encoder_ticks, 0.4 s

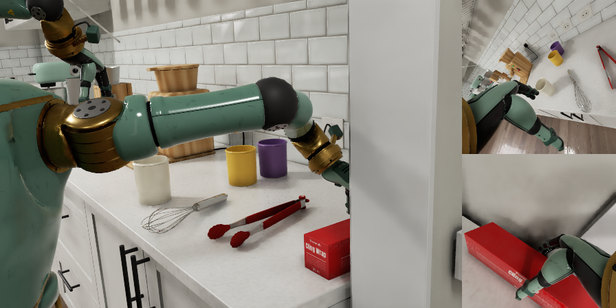R joints 113 71 44 77 -115 -87 150, 343 -544 67, 24 -24 -94, -71 -71 0, 78, tips 13 -6 105, 18 85 105, 3 84 105. L joints 144 3 86 97 107 85 -88, 325 -54 290, 0 0 -100, -100 0 0, 81, tips 13 10 103, 18 -89 104, 3 -89 105. Torso joints 755. Camera -469 -483 385, 95 21 -23, 20 -98 -7
3336,2860,2552,2920,738,1059,3758,78,13,-6,105,18,85,105,3,84,105,3690,2085,3027,3151,3262,3016,1052,81,13,10,103,18,-89,104,3,-89,105,755

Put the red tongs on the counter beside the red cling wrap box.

3350,2777,2612,2987,783,941,3812,78,13,-7,105,18,85,105,3,85,105,3689,2086,3026,3150,3261,3015,1050,81,13,10,103,18,-89,104,3,-89,105,755
